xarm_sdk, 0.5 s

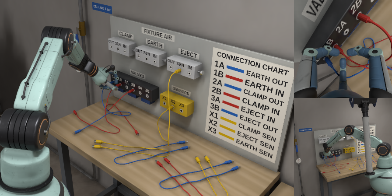R 636 342 132, 70 -21 -69, -72 -17 -67, 21, tips 0 -18 133, 16 10 133, -16 9 133. Base. Camera -397 -860 880, 64 61 -46, 69 -72 0
arm.set_servo_cartesian([636.3, 341.5, 132.0, -135.5, -15.8, -91.6])
arm.set_gripper_position(124)
arm.move_thumb(0.0, -18.0, 132.7)
arm.move_index(16.2, 9.5, 132.7)
arm.move_middle(-16.0, 9.2, 132.9)
base.move(0.0, 0.0, 0.0)

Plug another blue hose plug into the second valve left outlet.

arm.set_servo_cartesian([582.7, 337.3, 159.6, -136.2, -16.5, -90.3])
arm.set_gripper_position(127)
arm.move_thumb(0.0, -18.3, 132.6)
arm.move_index(17.0, 9.6, 132.9)
arm.move_middle(-16.6, 9.7, 133.1)
base.move(0.1, 0.0, 0.0)
